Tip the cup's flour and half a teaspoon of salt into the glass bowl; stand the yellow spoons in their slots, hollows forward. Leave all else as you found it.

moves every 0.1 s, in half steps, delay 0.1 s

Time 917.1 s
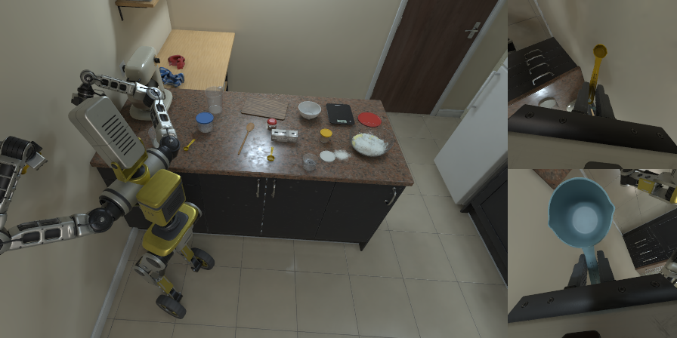C549 R305730513474582449589500454019e380721557 L305704434461575553430438535013e308709353

L529500553500534500500e487492527
L522500540500526500500
L512498521502516500500
L505500507
hold
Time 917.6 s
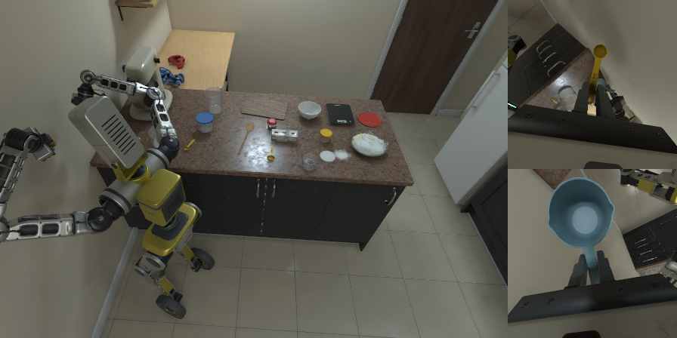C549 R305730514474582449589500454019e380721557 L312704447477575562442438553013e304708361

L500500500
B500500499
B500500489
B500500472
R502500502 B500500457
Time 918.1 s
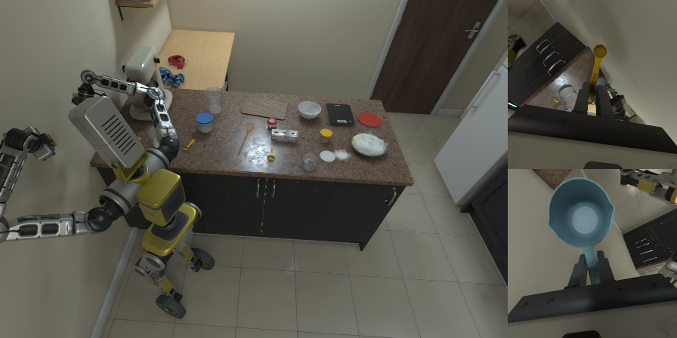C549 R306730514473582450588500453019e381721558 L312704448478575563443438553013e303708362

B500500455
B500500464
B500500482
hold
R498500498
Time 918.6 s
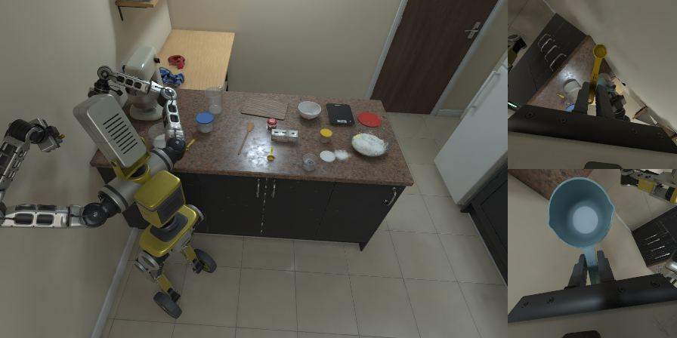C549 R317730526466582453581500442019e397721559 L314704459486575565450438561013e294708374

hold
hold
hold
R492508517502516498500
R482516536504532496500
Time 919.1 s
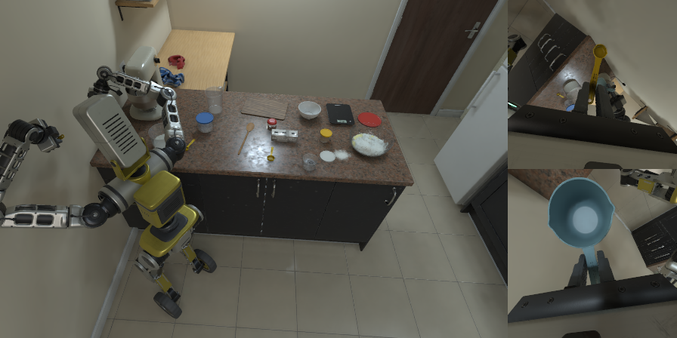C549 R316730525467582453582500442019e397721558 L314704459486575565450438560013e295708374

R476524554507546493500
R473530562507556491500
R475534562507560491500
R481534562507562489500
R486532561507564489500
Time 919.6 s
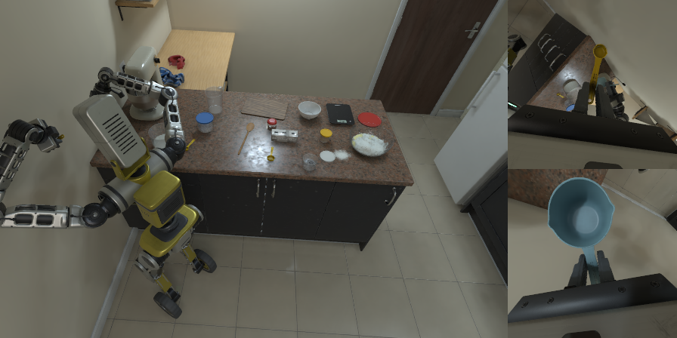C549 R310737539457587475550499413019e399720559 L314704459486575565450438560013e295708374

R490532557505566488500
R497534552503564488500
R501532548501564486500e493484491
R505532545499564486500
R510532541497566488500
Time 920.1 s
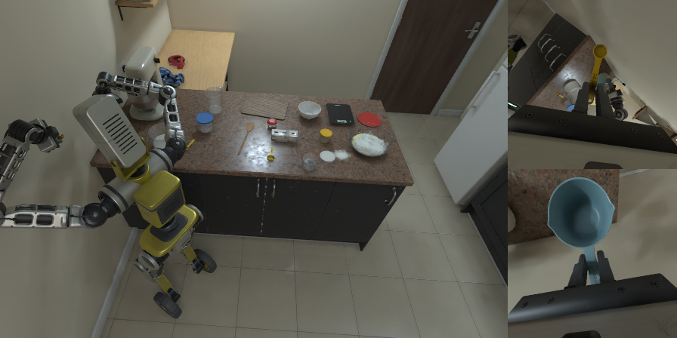C549 R308746554461592503492500400019e398718558 L314704459486575565450438560013e295708374

R516532538495566489500
R521532534495564487500
R523532533493564489500
R525534529491564489500
R527534527491564491500
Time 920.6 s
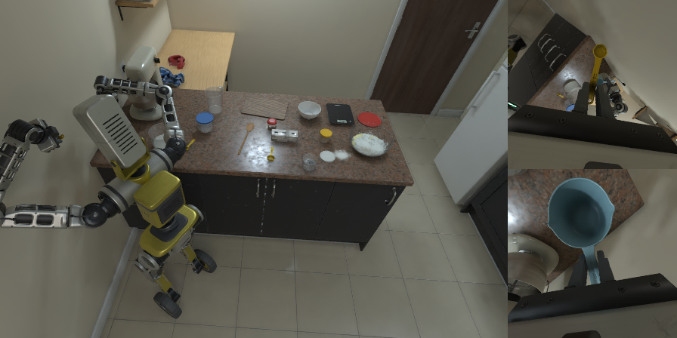C549 R313754564479596518436500423019e395717556 L314704459486575565450438560013e295708374

R530534525491564493500
R530534525489564493500
R530534525486564495500
R528532523486564497500e502508504
R526532521488564499500e506508505
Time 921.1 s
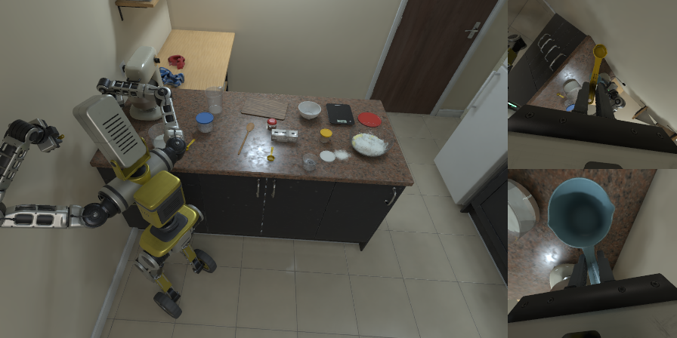C549 R320764571496599515404500473019e394720557 L314704459486575565450438560013e295708374

R522530520488564501500e505512507
R520532522488564501500e507516507
R515532526488564503500e509516507
R513534526487564505500
R509532527487564507500
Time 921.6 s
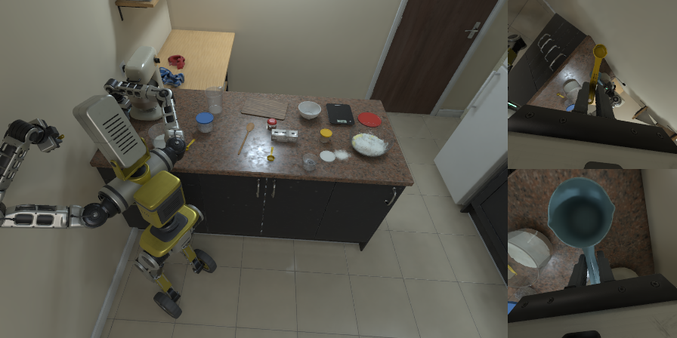C549 R326772577501600504405500532019e395723559 L314704459486575565450438560013e295708374

R507532531489564507500
R504532535491564509500
R502532536493564509500
R500530538493562511500
R498528536495556512500
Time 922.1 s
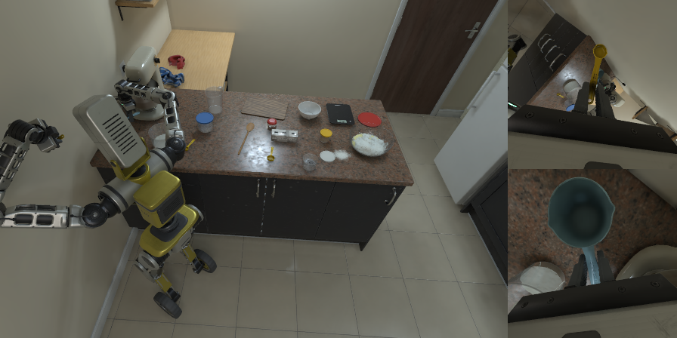C549 R328781586493600495441500580019e398729561 L314704459486575565450438560013e295708374

R499528532497546510500
R497532528497536506500
R498538518498524504500
R499544510500514504500
R500544504
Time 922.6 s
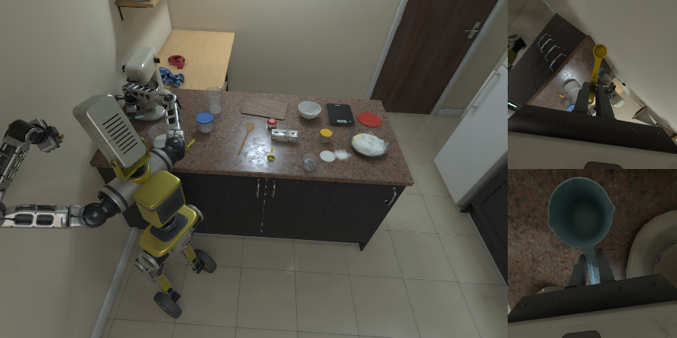C549 R327790594484599496476500597019e400733562 L314704459486575565450438560013e295708374

R500540502
R500530500500500500500
R500518500
R500506500
hold
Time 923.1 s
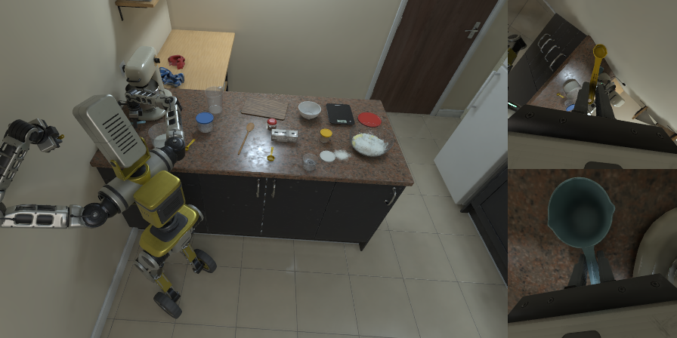C549 R327799595483599497479500598019e400737563 L314704459486575565450438560013e295708374

hold
R500500500500500500527
hold
hold
hold
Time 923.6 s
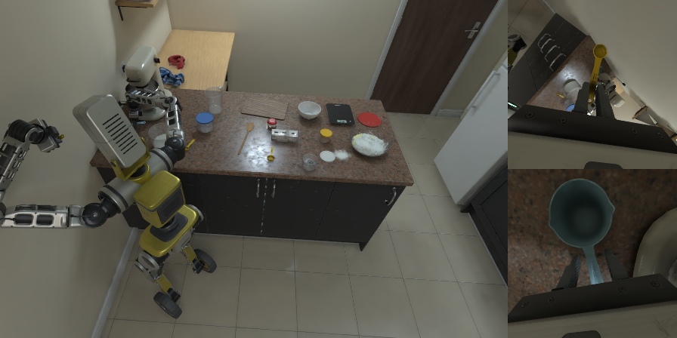C549 R327800595483599497479500598046e400737563 L314704459486575565450438560013e295708374

R502486500
R506462501
R510436501
R512418501e510462497
R512408501
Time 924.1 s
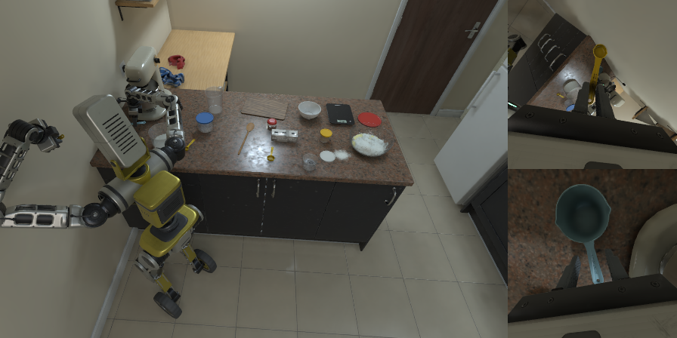C549 R328794595483599497479500598046e402734563 L314704459486575565450438560013e295708374

R510408501
R506420501
R504436502
R502456500
hold
